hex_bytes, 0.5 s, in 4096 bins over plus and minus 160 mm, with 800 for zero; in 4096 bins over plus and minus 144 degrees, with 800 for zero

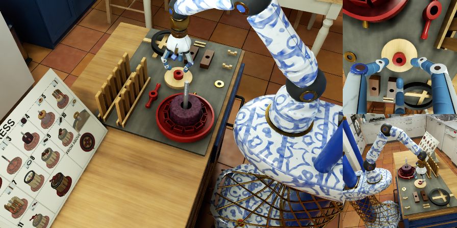R 27 849 906, 0 100 -1, -75 0 66, 56, tips 0 -36 147, 31 18 147, -31 18 147. Base. Camera 938, 0 79 62, 100 0 0

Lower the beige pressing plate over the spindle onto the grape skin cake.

8057F78798008008009B9800800800800800800800800800800800800
